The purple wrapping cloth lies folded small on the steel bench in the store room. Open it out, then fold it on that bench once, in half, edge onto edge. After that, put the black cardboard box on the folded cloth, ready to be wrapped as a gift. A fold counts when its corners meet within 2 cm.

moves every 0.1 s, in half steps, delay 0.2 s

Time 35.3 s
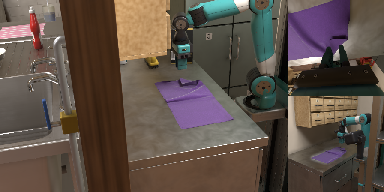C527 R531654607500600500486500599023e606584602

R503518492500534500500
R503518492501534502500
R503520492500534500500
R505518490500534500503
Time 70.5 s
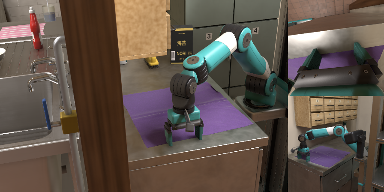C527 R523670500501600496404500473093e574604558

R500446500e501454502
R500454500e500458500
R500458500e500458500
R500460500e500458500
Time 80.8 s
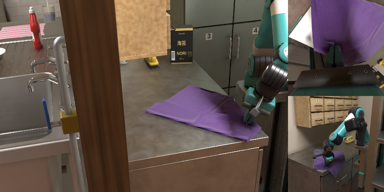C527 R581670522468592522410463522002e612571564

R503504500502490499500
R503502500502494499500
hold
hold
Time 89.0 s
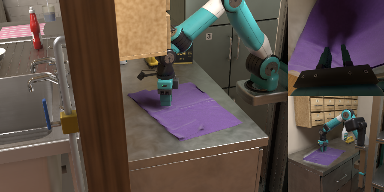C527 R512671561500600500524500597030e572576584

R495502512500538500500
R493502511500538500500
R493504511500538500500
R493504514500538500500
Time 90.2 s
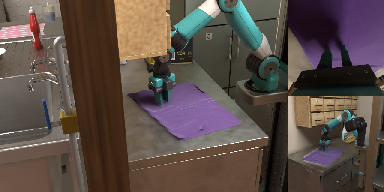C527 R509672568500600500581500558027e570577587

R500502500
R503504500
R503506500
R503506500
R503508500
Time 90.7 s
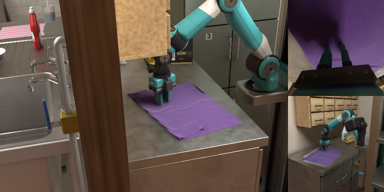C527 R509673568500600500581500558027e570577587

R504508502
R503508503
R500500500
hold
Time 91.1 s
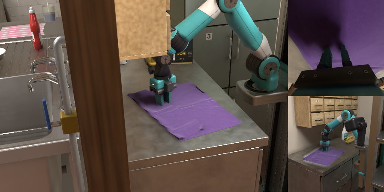C527 R510674568500600500581500558027e569577587

hold
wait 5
R500498500500502500490
R496498498
R495500497500500500492
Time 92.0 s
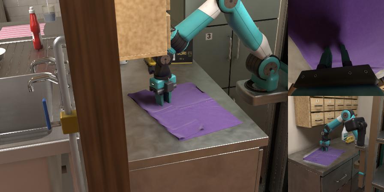C527 R509674568500600500581500558016e569577587

R493500495
R492500494500500500495
R492500494
R493500495
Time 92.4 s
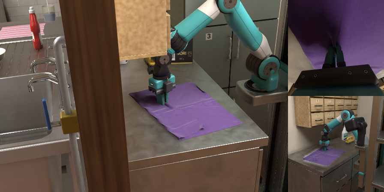C527 R508674567500600500582500558002e568578586

R495500497
R499498498
R500498500
hold
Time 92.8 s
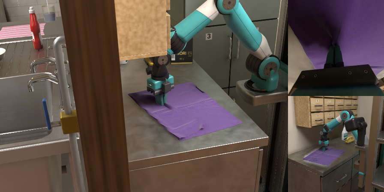C527 R507674566500600500582500558002e568579586

hold
hold
R513488502500502500500
R528476505500504500500
R538472507501506502500
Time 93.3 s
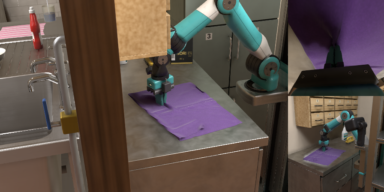C527 R508673567500600500582500557002e569578586

R542476509500508500500
R546478511500508500500
R547480512502508499500
R542482509502506499500
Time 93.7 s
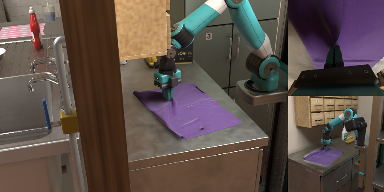C527 R518667569499600500585501553002e578572588

R535484507500506500500
R520492504
hold
R500500500
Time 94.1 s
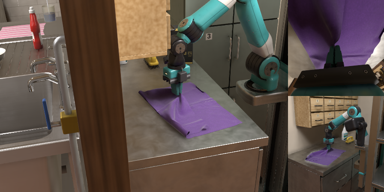C527 R524664570499600500587500550002e585569590

hold
hold
hold
R522502505500504500500
R545504509499508498500
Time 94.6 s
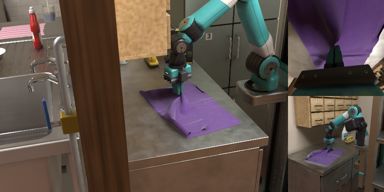C527 R524664570500600500587500550002e585569590

R557506511499508498500
R557506511500508500500
R554504511500508500500
R548504509500508500500
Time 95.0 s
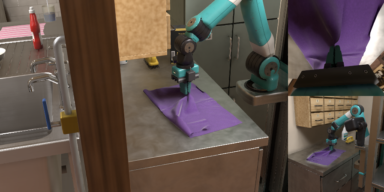C527 R536665573500600500590500544002e592566593

R527504503
hold
R500500500500500497500
hold
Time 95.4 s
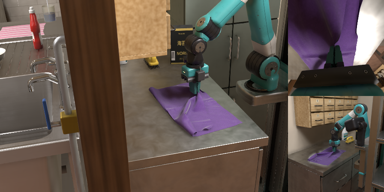C527 R541666573500600500591500542002e597565594

hold
R514506504500502500500
R528514508500504500500
R535516510501504502500
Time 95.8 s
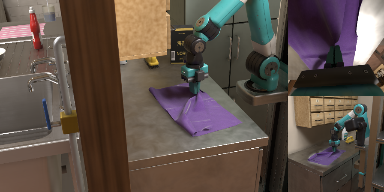C527 R542667574501600500591499541002e597565594

R533516508501504502500
R533516508500504500500
R528514508500504500500
R517508504
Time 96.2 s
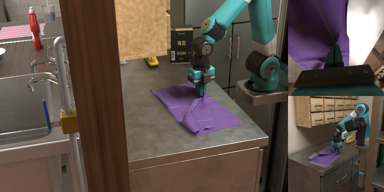C527 R549670576500600500592500538002e600564595

hold
R500500500
hold
R501502502500500500512
R507504502
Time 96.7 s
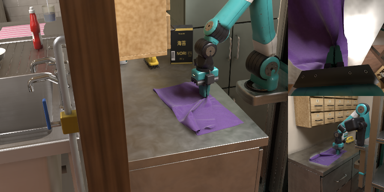C527 R551671576500600500593500538002e601564595

R512504505500500500514
R515502505
R515498505
R511480504
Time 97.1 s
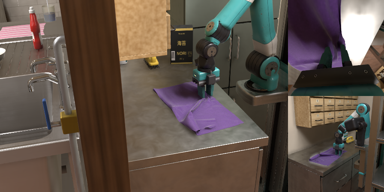C527 R553672577500600500593500538026e602564596

R506462495499502498500
R502462469499506498500
R500474439500508500500
R499488416500510500500
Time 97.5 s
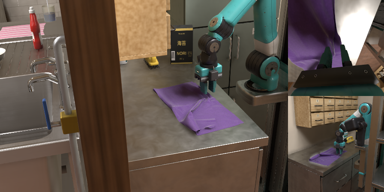C527 R555666575500600500593500536026e608563598

R499496406500512500500
R499500401500512500500
R499500403500512500500
R498500399498512501500
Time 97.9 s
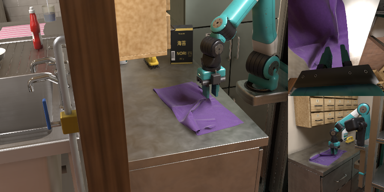C527 R555664556500600500596500528026e603564591

R498500402497512500500
R497506405499512498500
R497514413500512500500
R497522434498510501500
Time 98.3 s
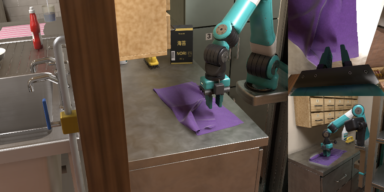C527 R554665533500600500598500518026e597567581

R496522456498508501500
R496514477499506498500
R498506491
hold
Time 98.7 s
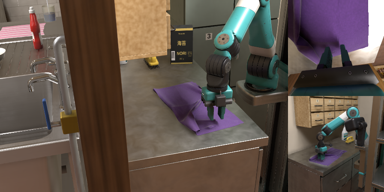C527 R554669525500600500599500513026e593571573

hold
R500500500498456501500
R500500500498412501500
R500500500500394500500
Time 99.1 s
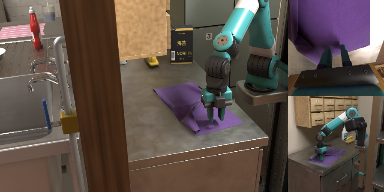C527 R554669525500600500597500524026e592571573

R500500500500396500500
R500500500500396500500
R501500502500394500500
R500500500500394500500
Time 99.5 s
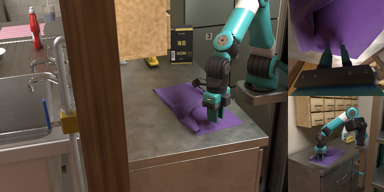C527 R554669525500600500544500590026e592571573

R500500500500392500500
R500500500498392501500
R499500498498400501494
R491502487501428502500
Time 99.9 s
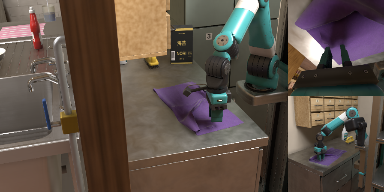C527 R554669525500600499467501594026e592571573

R486506475501456502495
R484508469500470500500
R484506472500476500500
R490504482500486500500
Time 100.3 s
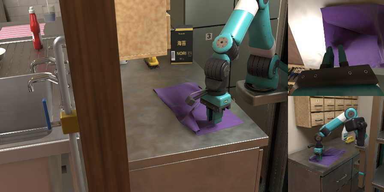C527 R551670520500600500440500580016e590573569

hold
hold
R500506500
R499512498
R500516497
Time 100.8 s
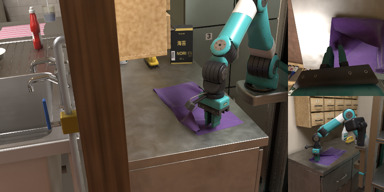C527 R550671518500600500435500576016e589574567

R500514497
R499508498
hold
R500500500
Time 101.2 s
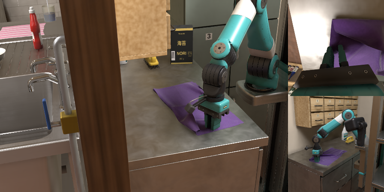C527 R550673518500600500435500576016e588575566

hold
R500500500500500500495
R502500499
R503500497500500500497
hold
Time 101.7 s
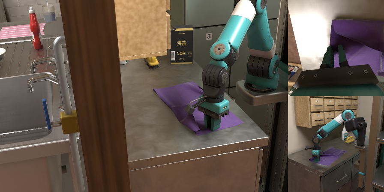C527 R550673518500600500435500576011e588575566

R502500496500500500495
R502498496
hold
hold
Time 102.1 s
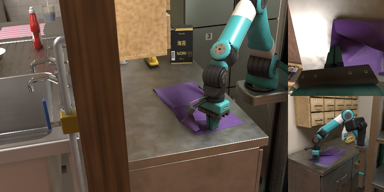C527 R550673517500600500435500576001e588575565

hold
hold
R515488503503494503500
R532476507504486507500
R543474510506482510500
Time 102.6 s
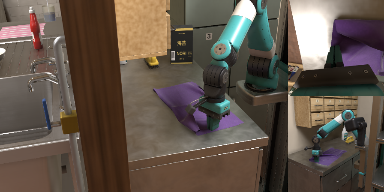C527 R551673517499600500434499575001e589575566

R543480513508480512500
R543482510509480513500
R538484510508482512500
R524492506504488507500
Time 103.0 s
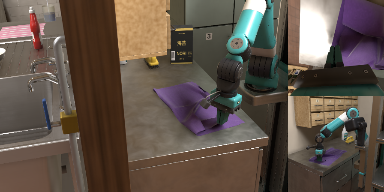C527 R561668519490599504424490564001e598570570

hold
hold
hold
hold
R515502505504492505500
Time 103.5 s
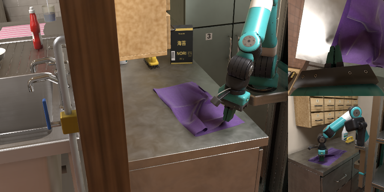C527 R564667520487599505421486560001e601569571

R532502510511486509500
R539504511513482512500
R539506511512482514500
R537512513512482511500
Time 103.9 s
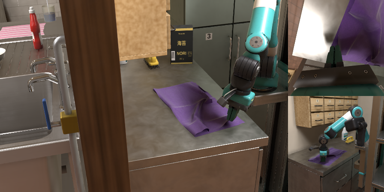C527 R570667522479597510417477551001e604569571

R537516513511484509500
R533520511511486507500
R529520509510488505500
R515514505505494503500
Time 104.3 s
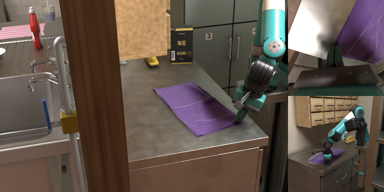C527 R577670524472595514414468540001e609569569

hold
hold
hold
R493484504497498497500
R485470510498496494500
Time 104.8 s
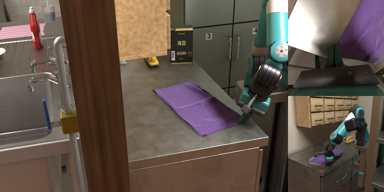C527 R579672525470594516413466537001e610570567

R482462513496494493500
R484462512496494493500
R486458512496496493500
R493460514499496496500
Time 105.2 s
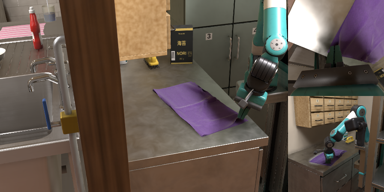C527 R576666527474596513411471535001e609567575

R506476516500496500500
R517496517503496503500
R521518509
R517532498504498505500
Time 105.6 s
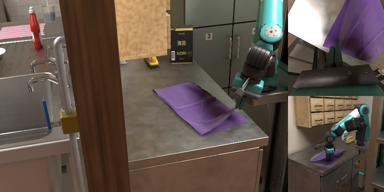C527 R575660530475596511409473532001e611565582

R515540493502500506500
R516540491502500506500
R516538491502500506500
R515532493502500506500
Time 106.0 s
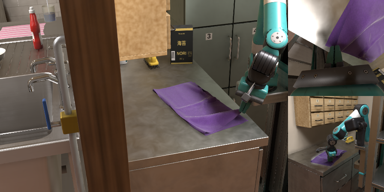C527 R579666530472595513410469531001e611567575

R510520497
hold
hold
hold
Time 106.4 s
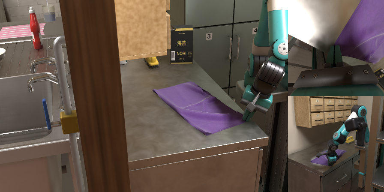C527 R582672529469594514411466531001e612568571

hold
R503500497494500487510
R507502496488500476513
R507502499485500471500
R509502498487500469500
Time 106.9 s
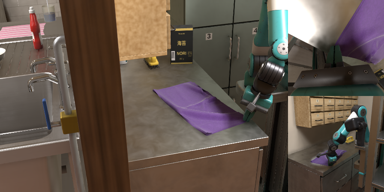C527 R582672528475596511409472532014e610567573

R506502498488500471500
R507504496489500475500
R515502495493500485500
R520502493496500493500
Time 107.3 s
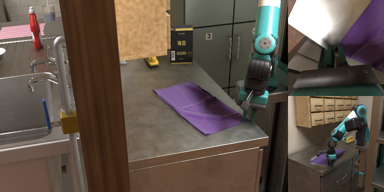C527 R584673528495600502406495533014e606567577

R525500492
R525498492
R519476494500502500500
R507458499500506500500
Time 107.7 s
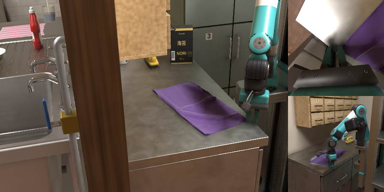C527 R589673526500600500406500533014e607567577

R487452519500512500500
R467462541500518500500
R450476561500522500500
R440488575502524499500
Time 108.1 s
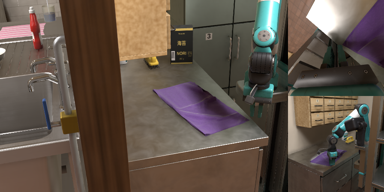C527 R588665529500600499408500539014e609564586

R439494579501524502500
R440496580501524502500
R441496585501526502500
R445498584500526500503
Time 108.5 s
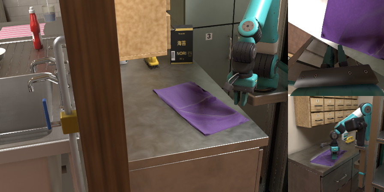C527 R576663544500600500416500555014e611563595

R452500589500526500500
R455502592503526500500
R460504592503524500500
R460504595501526502505
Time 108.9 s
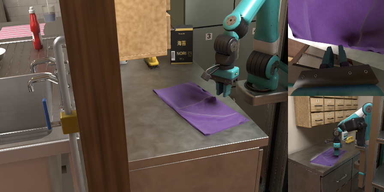C527 R565662563501600499428501570017e613563599

R463504595501526502500
R463506598501526502500
R463506598500526500500
R463506598500526500504
